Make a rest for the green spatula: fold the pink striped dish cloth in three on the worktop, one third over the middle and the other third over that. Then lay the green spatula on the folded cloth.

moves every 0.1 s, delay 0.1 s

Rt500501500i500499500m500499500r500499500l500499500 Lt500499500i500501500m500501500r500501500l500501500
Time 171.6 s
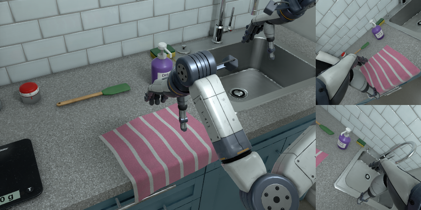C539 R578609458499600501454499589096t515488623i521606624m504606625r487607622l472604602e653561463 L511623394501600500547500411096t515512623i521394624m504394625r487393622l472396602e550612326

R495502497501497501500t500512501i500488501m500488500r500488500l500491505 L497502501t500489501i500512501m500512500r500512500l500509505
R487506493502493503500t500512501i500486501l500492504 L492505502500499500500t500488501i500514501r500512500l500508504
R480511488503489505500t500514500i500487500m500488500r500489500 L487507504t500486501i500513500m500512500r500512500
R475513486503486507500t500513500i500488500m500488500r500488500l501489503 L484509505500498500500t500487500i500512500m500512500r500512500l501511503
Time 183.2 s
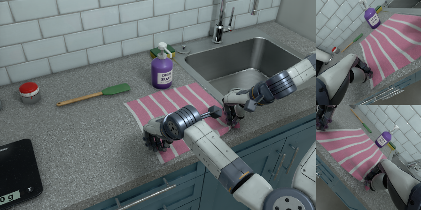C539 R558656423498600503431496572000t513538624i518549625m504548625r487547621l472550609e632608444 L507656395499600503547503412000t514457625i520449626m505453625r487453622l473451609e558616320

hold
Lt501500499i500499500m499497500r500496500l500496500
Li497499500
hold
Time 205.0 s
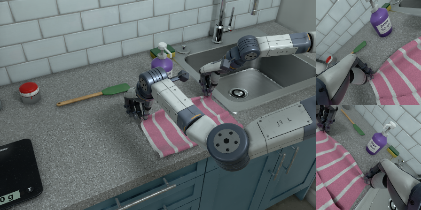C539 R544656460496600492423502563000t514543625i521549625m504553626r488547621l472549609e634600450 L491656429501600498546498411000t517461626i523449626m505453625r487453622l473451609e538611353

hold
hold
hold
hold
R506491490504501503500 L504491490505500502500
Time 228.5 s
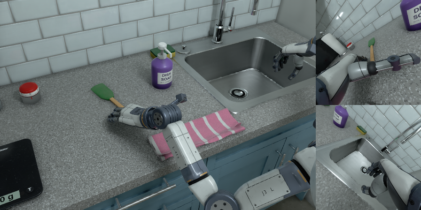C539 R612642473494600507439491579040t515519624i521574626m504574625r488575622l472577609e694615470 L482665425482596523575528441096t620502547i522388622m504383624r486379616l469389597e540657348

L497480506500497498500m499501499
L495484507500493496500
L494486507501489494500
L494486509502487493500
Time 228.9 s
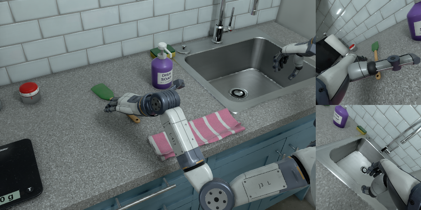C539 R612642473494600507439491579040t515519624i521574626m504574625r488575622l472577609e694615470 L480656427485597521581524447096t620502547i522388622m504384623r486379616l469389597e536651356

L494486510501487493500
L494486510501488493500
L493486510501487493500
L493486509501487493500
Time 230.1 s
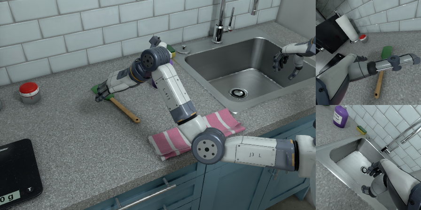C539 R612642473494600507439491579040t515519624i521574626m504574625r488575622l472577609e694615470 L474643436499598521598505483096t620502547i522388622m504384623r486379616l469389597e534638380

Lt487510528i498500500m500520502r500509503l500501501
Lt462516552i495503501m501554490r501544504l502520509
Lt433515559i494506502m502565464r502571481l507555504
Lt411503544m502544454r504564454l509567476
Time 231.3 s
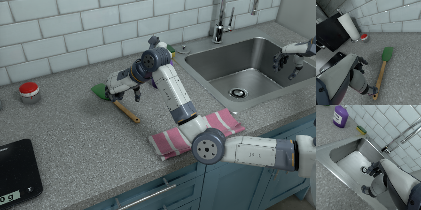C539 R612642473494600507439491579040t515519624i521574626m504574625r488575622l472577609e694615470 L474644437497597524599506490052t515498624i515406626m506456574r490460566l479461560e535638380

L496506507505487500500t500488484i500512486
L496507507505487500500t501489486i501511484
L496507508505487501500t501489491i502510490
L495507508505487501500t500495498i500501499
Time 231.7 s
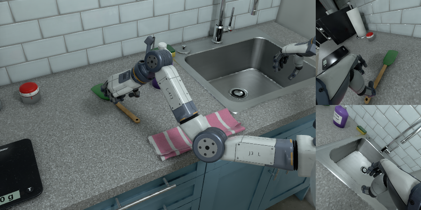C539 R612642473494600507439491579040t515519624i521574626m504574625r488575622l472577609e694615470 L471647441490595531599506513027t517482607i516424608m506456574r490460566l479461560e536641384

L496507508505487501500t500496498i501504498r500500499l500500499
L496507507505486500500t500498499i500505499r499500500l501500500
L496507507505487500500t500498500i500502499l500500501
L496507508505487501500t500501500i500501500l500500501
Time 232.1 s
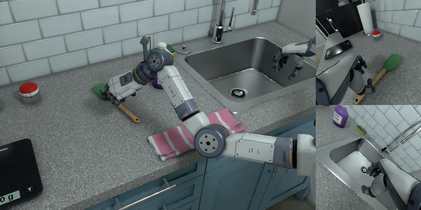C539 R612642473494600507439491579040t515519624i521574626m504574625r488575622l472577609e694615470 L469650445483592535594505533021t516478606i517428608m506456574r490460566l479461559e538641389

L496507508505487501500t500498499i501505498m500500499r500500498l500500499
L496506508505487500500t500499500i500502500m500501500r501500500l501500500
L496506508505487500500t500496499i500504499m500500499r501500499l500500499
L496507508504487501500t501500501i500498501m500500501r500500501l500500501
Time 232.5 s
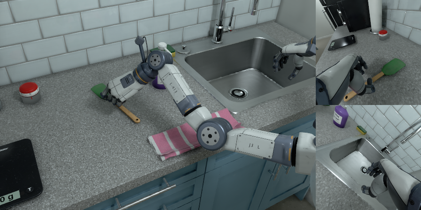C539 R612642473494600507439491579040t515519624i521574626m504574625r488575622l472577609e694615470 L467653448475589538586502551017t516476606i517431607m506457574r490460566l479461559e541639394

L497507507504488501500
L497505506504490500500
L498503504503493500500t500501500
hold
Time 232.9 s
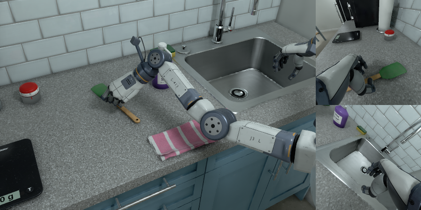C539 R612642473494600507439491579040t515519624i521574626m504574625r488575622l472577609e694615470 L466655451469587539577500564019t517477607i517429608m506456574r490460566l478461560e543636400

hold
hold
L500511502
L500520504500499500500
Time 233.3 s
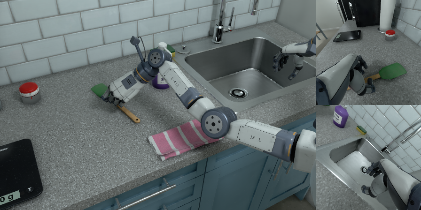C539 R612642473494600507439491579040t515519624i521574626m504574625r488575622l472577609e694615470 L466655451468586539577500564019t517477606i517429608m506456574r490460566l478461560e544636400

L500521504
L500517503500499500500
L500515501
L500512501
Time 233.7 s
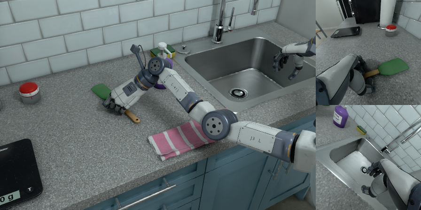C539 R612642473494600507439491579040t515519624i521574626m504574625r488575622l472577609e694615470 L466664452468587538576500565019t517477606i517429608m506456574r490460566l478461560e545639400

L500507500
hold
hold
L501505501t500495500i500505500
L501504501r500500501
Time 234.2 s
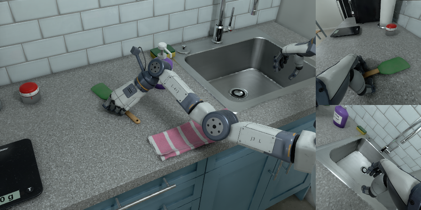C539 R612642473494600507439491579040t515519624i521574626m504574625r488575622l472577609e694615470 L466665452468587538576500565019t517477606i517429608m506456574r490460565l478461560e545639401

Li500505500
L500503501t500498500i501505500
Li501505500
Lt500498500i500505500
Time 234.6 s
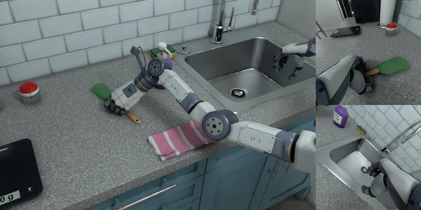C539 R612642473494600507439491579040t515519624i521574626m504574625r488575622l472577609e694615470 L466665452468587538576500565010t517472607i518436608m506456574r490460565l478461560e545639401

Lt500497500i500505500
Lt500496500i500505500
Lt500496500i500505500
Lt500501499i500501499
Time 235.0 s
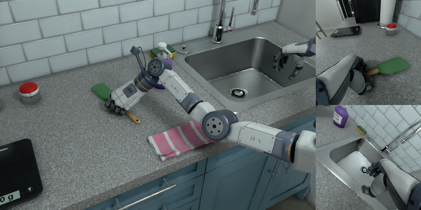C539 R612642473494600507439491579040t515519624i521574626m504574625r488575622l472577609e694615470 L466665452468587538576500565005t517468607i518441609m506456574r490460565l478461560e545639401

Lt501494496i502507495m500500498r500500499l500500498
Lt502487493i503513491m500500497r500500497l501500497
L501500501t502483491i503517489m500500497
L501496501m500500497r500500497l501499497
L500492500t501484491i502517490m500500497r500500497
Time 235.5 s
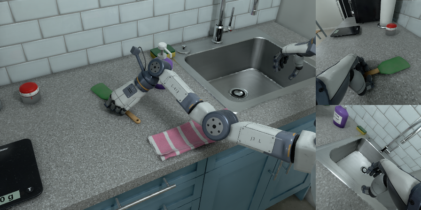C539 R612642473494600507439491579040t515519624i521574626m504574625r488575622l472577609e694615470 L466665453468587538576500565004t518467606i520441608m506456571r490460563l479461557e545639401

L500488500t500489494i501513493m500500497l501499498
L500487500t500492496i500510495m500500497r500499497l500500498
L500487500m500500497l500500498
L500484500m500500497r500499497l500500498
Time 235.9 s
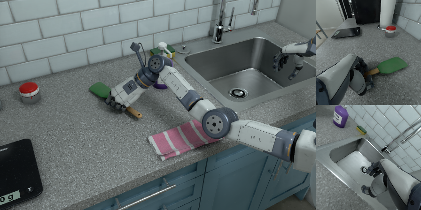C539 R612642473494600507439491579040t515519624i521574626m504574625r488575622l472577609e694615470 L466660453468587538576500565004t518467607i518441609m506456567r490459559l479460554e545636401

L500485500t500491495i502510494m500500497l500499498
L500490500t500489494i502512493r500499498
Lt501488493i503514491m500499498l500499499
Lt501486492i504516490r499499499l500499499
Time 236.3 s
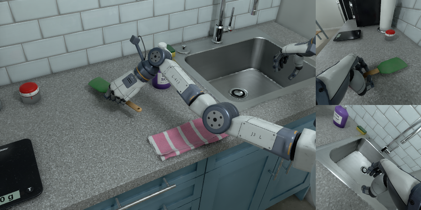C539 R612642473494600507439491579040t515519624i521574626m504574625r488575622l472577609e694615470 L466655453468587538576500565004t518467607i518441609m506456564r490458557l478459552e545634402

Lt501484491i504517489
L501500499t501482489i504518487
L505499493500503500500
L510498486500507500500r500499500e489528474
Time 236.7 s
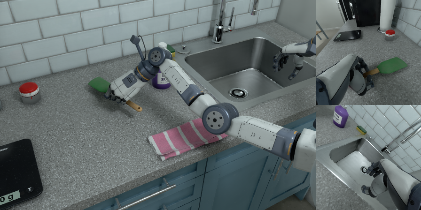C539 R612642473494600507439491579040t515519624i521574626m504574625r488575622l472577609e694615470 L467655452468587539577500564004t518467607i518441609m506455563r489457556l478458551e544637400

L514497481500509501500e487529469
L518497477500511500500e490529464
L522497472500513500500e491527459
L526496468500515500500e493524456
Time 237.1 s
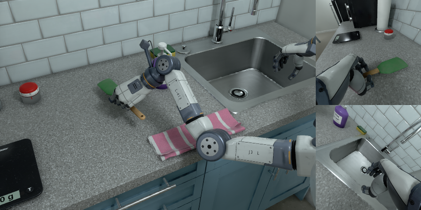C539 R612642473494600506439491579040t515519624i521574626m504574625r488575622l472577609e694615470 L475654442474586543586500551004t518467607i518441609m506455563r490457556l478458551e539650384

L530495466500516500500e495519453
L530496471500517500500
L527498478499517499500
L521499485499517499500
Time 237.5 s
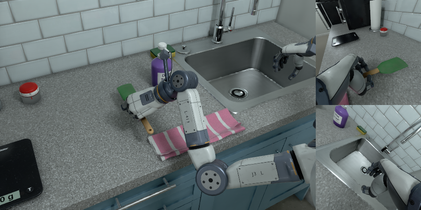C539 R612642473494600507439491579040t515519624i521574626m504574625r488575622l472577609e694615470 L486652430483586548595501531004t518467607i518441609m506455563r490457556l478458551e538656369

L516500490500517499500
L514500493500517499500
L514499494500517500500t500487493i503515491r500500499
L515500494500517500500t499492495i502511493m500499499l500500499
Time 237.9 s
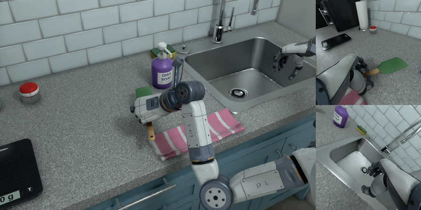C539 R612642473494600507439491579040t515519624i521574626m504574625r488575622l472577609e694615470 L494652426497587550600500506004t518467607i518441609m506455563r490457556l478458551e539658359

L516500495500516500500t499493496i502510494
L516500495500516500500
L516500496500516500500
L516501496500517500500t499492495i502511493m500501501
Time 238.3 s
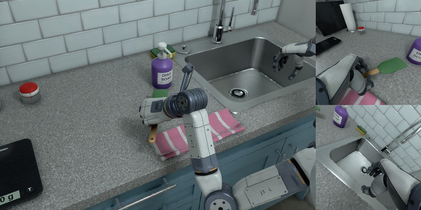C539 R612642473494600507439491579040t515519624i521574626m504574625r488575622l472577609e694615470 L502652424509587549598501481005t518467607i518441609m506454562r490457555l478458550e541661354

L517501496500517500500t500490494i503513492l501500501
L517500496500516499500t499493496i502510494
L517500496500516499500
L516501496500517500500t500491495i501512493
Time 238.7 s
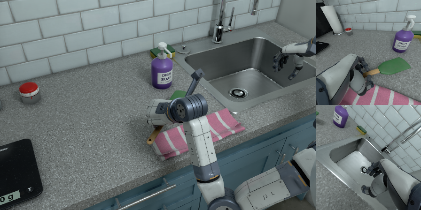C539 R612642473494600507439491579040t515519624i521574626m504574625r488575622l472577609e694615470 L510652422521586546590500457004t518467607i519441609m506455563r490457555l478458551e543663352

L516501496499517500500t500492496i502510494
L517501496499516500500t500492495i502511493
L517500496500516500500t500490494i503512492e500498493
L517500496500517500500t500491495i503511493e499495488
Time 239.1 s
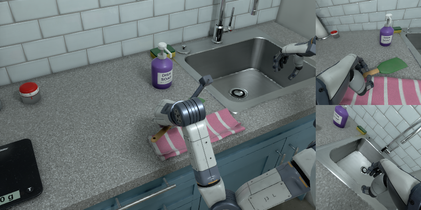C539 R612642473494600507439491579040t515519624i521574626m504574625r488575622l472577609e694615470 L517653420532587538577500436004t518467607i518442609m506455563r490457555l478458551e544664351

L516500496500517500500i500511494e499495491
L516501497500516499500t500489494i497512493e499495493
L515501497500516499500t501491495i500511493e498493491
L513504497500514500500t501490494i502512492e499495492
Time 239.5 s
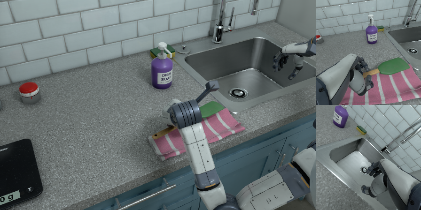C539 R612642473494600507439491579040t515519624i521574626m504574625r488575622l472577609e694615470 L525653418540587529558500419004t517467607i520442609m506455563r490457555l478458551e543662347

L511508497500511500500t501488493i500514491
L508514498500506499500t501486492i499515490
L503519499500502499500t501487493i499514491
L501520500t501490494i499512492
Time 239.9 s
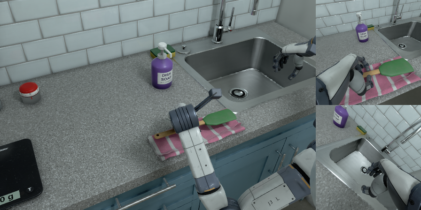C539 R612642473494600507439491579040t515519624i521574626m504574625r488575622l472577609e694615470 L529659417544586523547500412004t517467607i519442609m506455563r490457555l478458551e545664344

L500516500t502488493i502514491
L500510500t501489494i503513492
Lt500492496i502510494m500499499
hold
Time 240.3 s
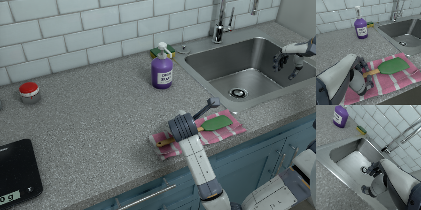C539 R612642473494600507439491579040t515519624i521574626m504574625r488575622l472577609e694615470 L529664417545586523547500412004t518467607i520442609m506455563r490457555l478458551e548667344

hold
hold
Lt501493496i502509494m500501501
Lt500496498i501505497
Lt500501500i500499500m500499500
